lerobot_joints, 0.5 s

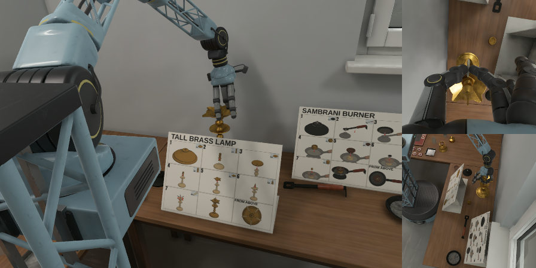R joints -14 63 -37 81 29 45 156, 830 -170 285, -2 -21 -98, -100 4 1, 0, tips 0 -14 176, 30 105 171, 0 9 178, -30 105 171. Torso joints 725. Camera -279 -336 805, 83 23 -50, 22 -97 -7
{"j1.pos": -13.9, "j2.pos": 62.6, "j3.pos": -36.7, "j4.pos": 81.2, "j5.pos": 28.6, "j6.pos": 45.3, "j7.pos": 156.3, "grip.pos": 0, "thumb_x.pos": 0.0, "thumb_y.pos": -14.1, "thumb_z.pos": 175.6, "index_x.pos": 30.3, "index_y.pos": 105.3, "index_z.pos": 170.7, "middle_x.pos": 0.0, "middle_y.pos": 9.1, "middle_z.pos": 178.0, "ring_x.pos": -30.3, "ring_y.pos": 105.2, "ring_z.pos": 170.6, "t1.pos": 724.6}

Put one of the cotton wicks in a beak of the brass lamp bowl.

{"j1.pos": -13.9, "j2.pos": 63.2, "j3.pos": -36.5, "j4.pos": 81.2, "j5.pos": 28.9, "j6.pos": 44.7, "j7.pos": 156.4, "grip.pos": 0, "thumb_x.pos": 0.0, "thumb_y.pos": -10.4, "thumb_z.pos": 174.1, "index_x.pos": 30.3, "index_y.pos": 105.4, "index_z.pos": 170.6, "middle_x.pos": 0.0, "middle_y.pos": 2.8, "middle_z.pos": 175.2, "ring_x.pos": -30.3, "ring_y.pos": 104.9, "ring_z.pos": 170.7, "t1.pos": 724.6}
